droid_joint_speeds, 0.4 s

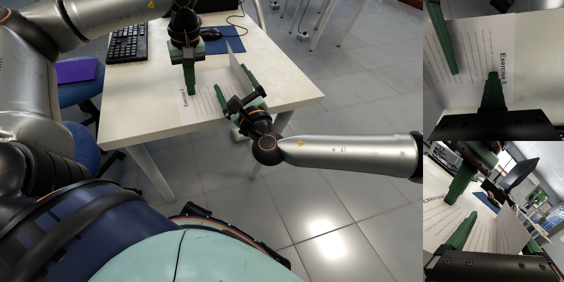R joints 91 6 -112 107 -19 -59 -100, 470 184 797, 70 71 0, 59 -58 57, 75. L joints 100 59 -88 106 -83 99 -88, 422 284 753, 1 2 -100, -70 71 0, 0. Torso joints 75. Camera 102 35 1083, 49 27 -83, 49 -87 0

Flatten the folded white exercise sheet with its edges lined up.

[-0.19, 0.17, 0.23, 0.01, -0.04, 0.16, 0.41, 0.07, 0.00, 0.00, 0.00, 0.00, 0.00, 0.00, 0.00, 1.00, 0.000]
